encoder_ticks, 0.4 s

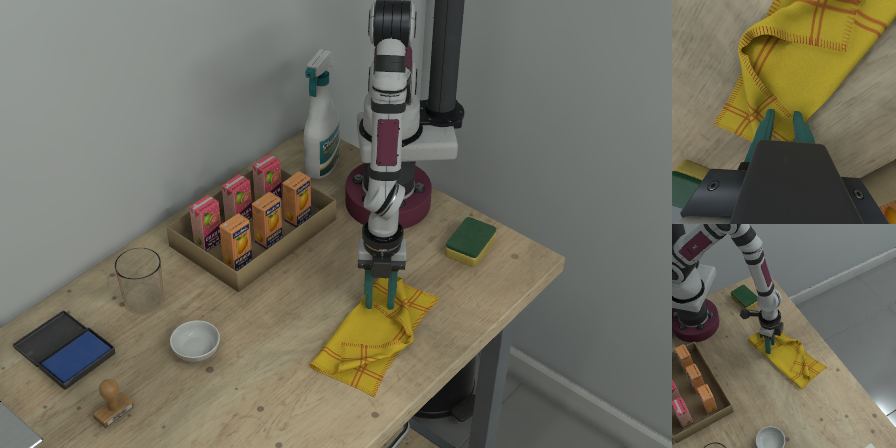R joints 8 34 132 -5 17 -6, 287 -43 915, -1 0 -100, -10 -99 0, 27. Camera 1574 -197 2245, -75 4 -66, 6 100 0
2143,2436,3545,1988,2241,1984,27

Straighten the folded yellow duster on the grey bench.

2126,2439,3545,1989,2238,2002,6
